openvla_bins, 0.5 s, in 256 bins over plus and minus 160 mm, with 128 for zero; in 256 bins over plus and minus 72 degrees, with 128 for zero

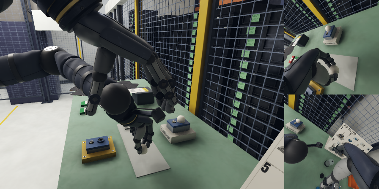R -22 16 266, 0 94 34, 97 -8 23, 96, tips 15 -12 123, 21 106 124, 4 106 125, -13 107 122, -28 104 102. L 3 164 522, 1 94 34, -48 30 -82, 23, tips 15 -26 124, 23 -63 125, 6 -65 125, -10 -40 61, -20 -40 55. Camera 390, 0 -94 -34

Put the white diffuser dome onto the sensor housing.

128 128 128 128 128 128 255 128 128 128 128 128 128 128 128 128 128 128 128 128 128 128 67 103 143 128 87 113 22 128 128 128 128 128 128 128 128 128 128 127 126 127 128 126
